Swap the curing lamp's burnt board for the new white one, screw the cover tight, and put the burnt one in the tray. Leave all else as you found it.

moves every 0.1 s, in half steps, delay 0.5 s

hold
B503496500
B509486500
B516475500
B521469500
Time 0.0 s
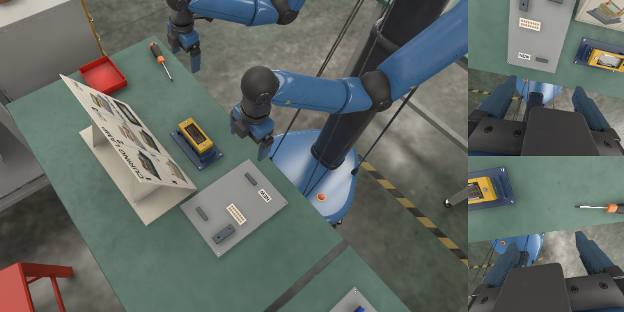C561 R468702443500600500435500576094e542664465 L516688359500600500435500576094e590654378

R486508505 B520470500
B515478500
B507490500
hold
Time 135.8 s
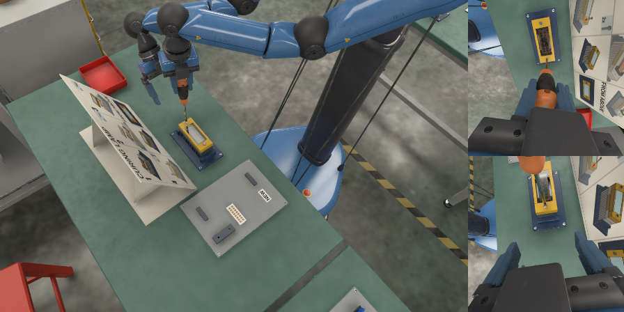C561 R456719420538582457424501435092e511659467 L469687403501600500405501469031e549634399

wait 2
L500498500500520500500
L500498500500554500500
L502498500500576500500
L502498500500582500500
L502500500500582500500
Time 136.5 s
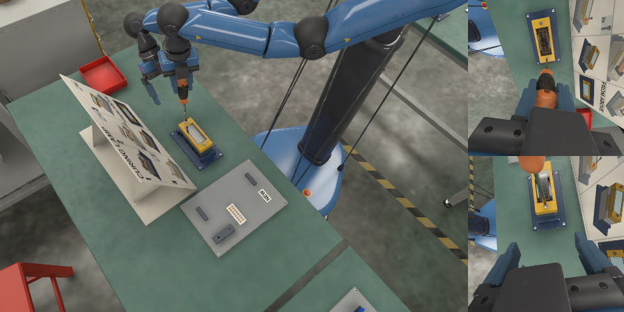C561 R456719420538582457424501435092e511659467 L469687403501600500405501469031e549634399

L500500500500582500500
L500498498500584500500
L500498498500584500500
L500498498500582500500
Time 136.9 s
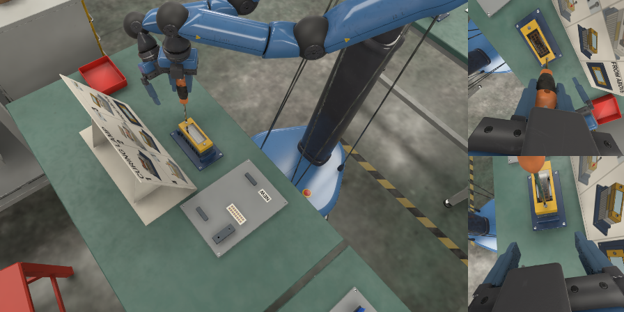C561 R456719420538582457424501435092e511659467 L469687403501600500402501519031e549634399

L500500500500582500500
L500498502498584500500
L502498502498584500500
L502498500500584500500
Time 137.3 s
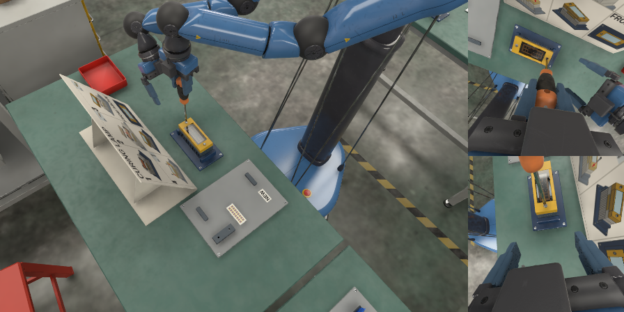C561 R456719420538582457424501435092e511659467 L469687403501600500433501574031e549634399

L500500500500584500500
L500500498500582500500
L500498498500582500500
L500498500500584500500
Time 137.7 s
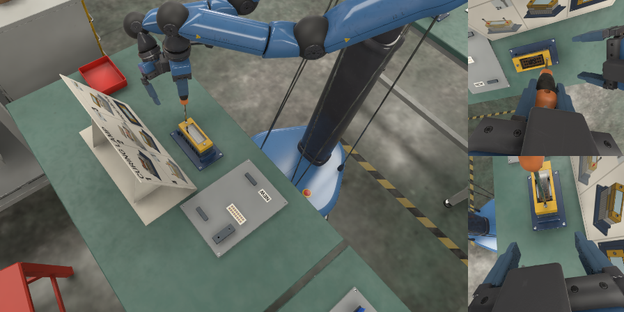C561 R456719420538582457424501435092e511659467 L469687403500600499490501600031e549634399

L502500504498584500500
L502500504498584500500
L502498498500584500500
L500498498500564500500
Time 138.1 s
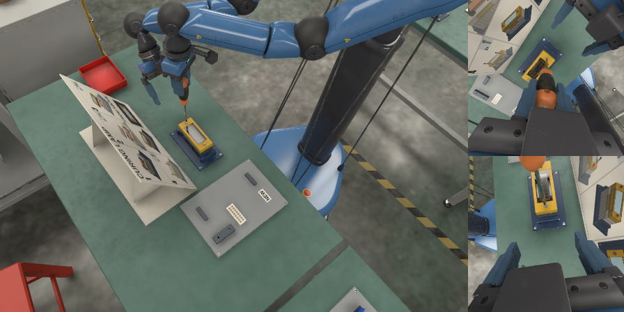C561 R456719420538582457424501435092e511659467 L469687403499600499552501586031e549634399

L500500500500530500500
hold
hold
hold
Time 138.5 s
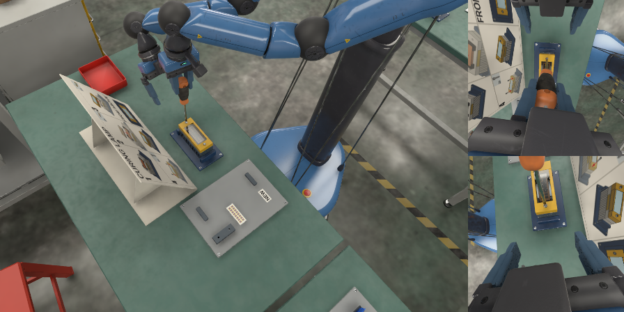C561 R456719420538582457424500435092e511659467 L469687403499600499593501537031e550635399

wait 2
L502502500
L500504500
L500506500
L500504500
L502504500
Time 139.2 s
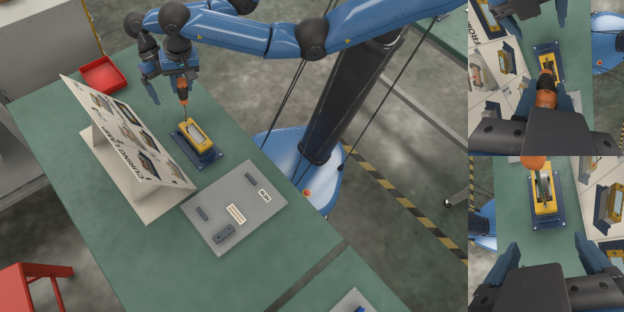C561 R456719420538582457424501435092e511659467 L469687403499600499597501524031e550635399

L502504500
hold
L500506500
hold
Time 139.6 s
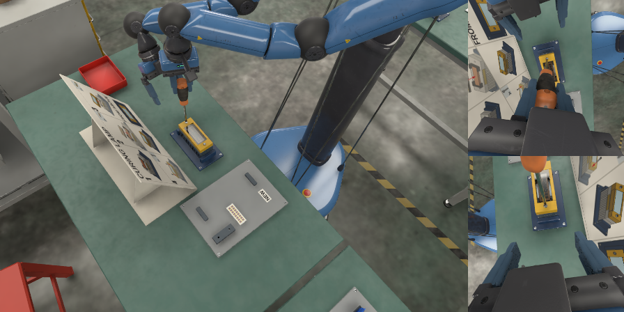C561 R456719420538582457424501435092e511659467 L469688403499600499597501525031e550635399

hold
hold
hold
L500506500
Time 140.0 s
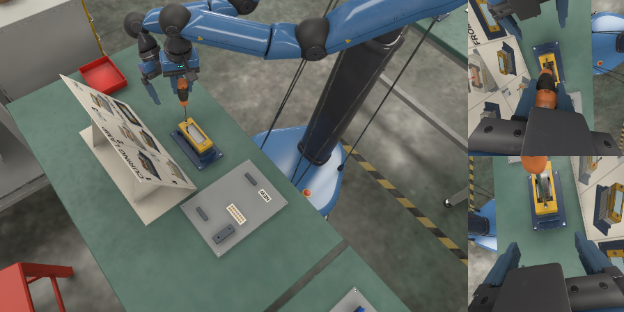C561 R456719420538582457424500435092e511659467 L469688403498600499597502525031e550635399

L500508500
hold
L502508500500488500500
L502508500500468500500
L502510500500452500500
L502510500500448500500
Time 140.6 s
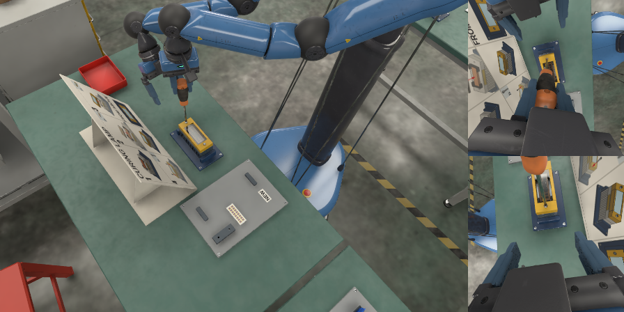C561 R456719420538582457424500435092e511659467 L469689403499600499597501525031e549634399

L502508500500448500500
L502508500500446500500
L498510496502446498500
L498510496502448498500
